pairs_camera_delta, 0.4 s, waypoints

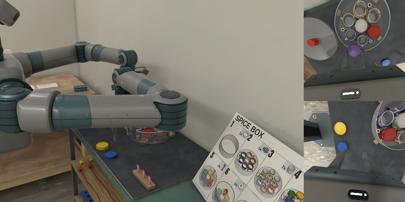R -112 150 1171, -2 93 36, 93 -12 35, 68. L -117 51 1353, -4 94 35, 40 33 -85, 55. Base. Camera 646, 2 -94 -35

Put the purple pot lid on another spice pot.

R: position x=-62 y=+46 z=-3 rotation rx=+0.0 ry=-11.1 rz=-4.1 | L: position x=+40 y=+53 z=-14 rotation rx=+0.3 ry=+0.2 rz=-0.7 grip=-12 | base forward=+0 left=+0 turn_left=+0.0
